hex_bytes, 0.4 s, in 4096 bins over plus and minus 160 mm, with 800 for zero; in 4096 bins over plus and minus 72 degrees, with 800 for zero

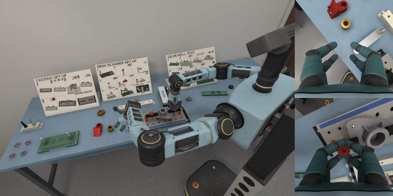R 115 792 761, -1 100 1, -99 -1 13, 0, tips 20 -5 130, 19 8 130, -19 6 129, -19 -8 130. L -222 758 610, -45 86 23, 45 0 89, 30, tips 18 23 131, 19 -23 131, -19 -23 132, -19 23 131. Base. Camera 1740, -6 67 74, 100 9 0

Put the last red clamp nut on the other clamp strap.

80A7FA824800800800FFF800800800800800800800800800800800800800800800800800800BB1800800800800800800800800800800800800800800800
